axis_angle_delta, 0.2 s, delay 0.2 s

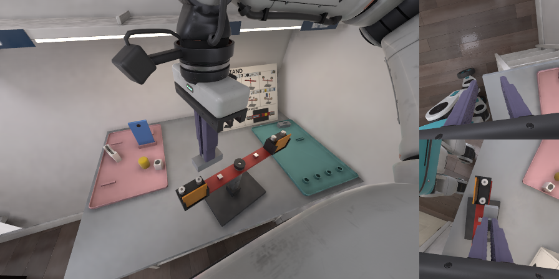R 322 -111 1126, 0 -1 -100, 99 13 0, 7. L 300 340 1057, 0 0 -100, 98 -19 0, 45. Base. Head -25 45. Camera 144 -34 1360, 64 -30 -71, -42 -91 0

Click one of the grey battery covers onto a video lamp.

right position: -2.4 4.3 -0.4; rotation: 0.19 0.38 0.90 0.5; gripper: 0.0
left position: 0.0 0.0 0.0; rotation: -0.96 -0.29 -0.01 0.1
base: 0.0 0.0 0.0
